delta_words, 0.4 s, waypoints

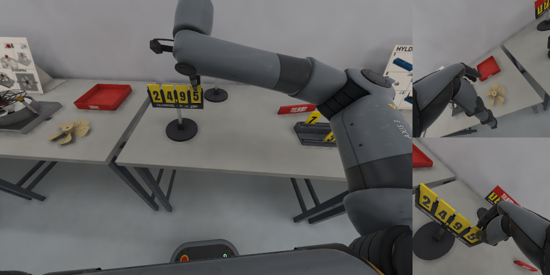R -40 236 463, 2 100 6, -2 -6 100, 0, tips 16 38 123, 24 55 124, 6 54 125, -14 42 56. L -553 88 298, 0 100 0, 8 0 -100, 96, tips 17 13 122, 29 -106 123, 6 -107 125, -18 -107 121. Base. Camera 460, 0 74 67, 100 0 0

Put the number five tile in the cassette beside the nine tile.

R down 3t500499500r500500500 L right 0
